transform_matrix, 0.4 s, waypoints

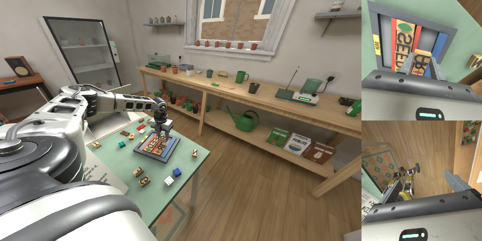R 312 -346 1240, 0 0 -100, 0 -100 0, 110. L 425 455 890, 0 0 -100, 32 -95 0, 41. Base. Head 40 36. Camera 107 56 1374, 62 52 -59, 64 -77 0
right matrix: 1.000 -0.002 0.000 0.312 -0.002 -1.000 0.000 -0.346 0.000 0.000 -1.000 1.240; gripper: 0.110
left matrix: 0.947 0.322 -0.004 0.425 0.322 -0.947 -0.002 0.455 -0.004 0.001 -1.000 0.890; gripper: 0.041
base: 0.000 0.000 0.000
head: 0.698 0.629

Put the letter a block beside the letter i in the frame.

right matrix: 1.000 -0.001 0.000 0.312 -0.001 -1.000 0.000 -0.345 0.000 0.000 -1.000 1.241
left matrix: 0.954 0.301 0.006 0.429 0.301 -0.954 -0.001 0.453 0.005 0.003 -1.000 0.884; gripper: 0.031
